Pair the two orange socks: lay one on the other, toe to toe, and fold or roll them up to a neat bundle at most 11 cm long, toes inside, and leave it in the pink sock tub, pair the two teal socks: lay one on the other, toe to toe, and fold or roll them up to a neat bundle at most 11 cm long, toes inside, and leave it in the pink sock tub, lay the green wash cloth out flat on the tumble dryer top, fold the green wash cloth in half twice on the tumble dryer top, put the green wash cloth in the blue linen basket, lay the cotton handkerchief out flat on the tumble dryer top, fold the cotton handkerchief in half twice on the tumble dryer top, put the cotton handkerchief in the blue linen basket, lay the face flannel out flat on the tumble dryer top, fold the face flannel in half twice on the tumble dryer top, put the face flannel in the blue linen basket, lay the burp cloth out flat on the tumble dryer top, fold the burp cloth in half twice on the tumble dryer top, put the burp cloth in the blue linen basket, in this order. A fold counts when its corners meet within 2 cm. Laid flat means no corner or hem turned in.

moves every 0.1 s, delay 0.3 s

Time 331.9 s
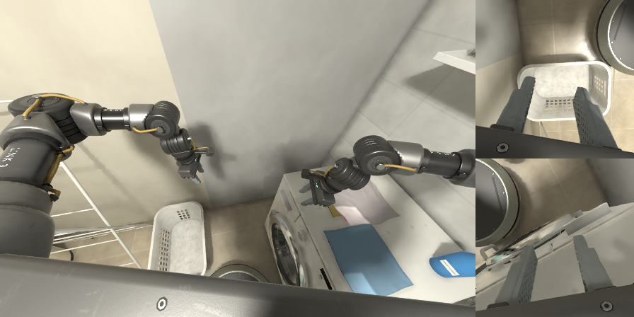C550 R565645322473595513508489599040e638562291 L462639342514599506491507401042e395556326 E505550

B503499417
B503499417
B503499418
B503499420
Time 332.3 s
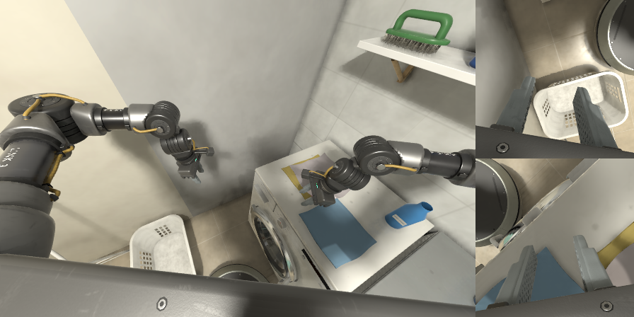C550 R565645321473595513508489599040e638562291 L462639342514599506491507401042e395556326 E505550

B503499423
B503499427
B503499431
B502499436
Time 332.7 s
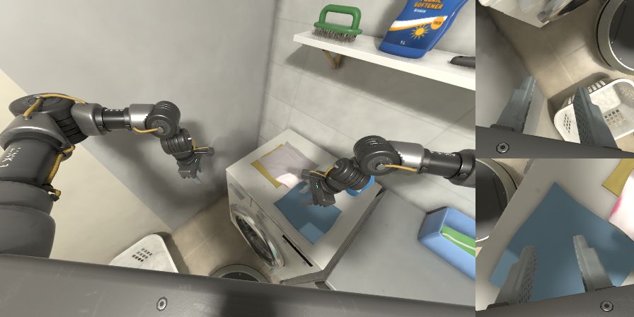C549 R565645321473595513508489599040e638562292 L462639342514599506491507401042e395556326 E505550

B502499441
L498499499 B502499447
B501499455
R499500501 B501499463
